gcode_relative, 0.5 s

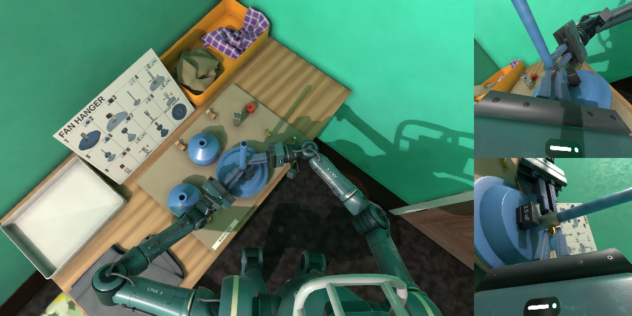R 502 201 117, -22 97 -10, 11 13 99, 12. L 455 238 116, 81 -59 0, -47 -65 -59, 9. Base. Camera 210 221 1059, 30 2 -95, 8 -100 0

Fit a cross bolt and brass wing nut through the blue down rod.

T1 G91 G1 X1.9 Y-1.3 Z0.0 A0.0 B0.0 C0.0 S0.0
T2 G91 G1 X0.1 Y0.2 Z0.5 A0.2 B0.2 C0.2 S22.8
